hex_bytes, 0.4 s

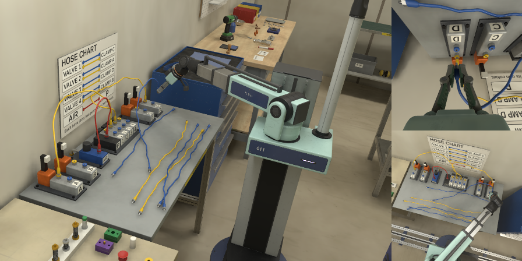R -89 869 2099, -57 80 17, -30 0 -95, 11. Base. Camera 1020, 6 46 88, 99 -12 0

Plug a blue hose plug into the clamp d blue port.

81380298A800800800FFF800800800
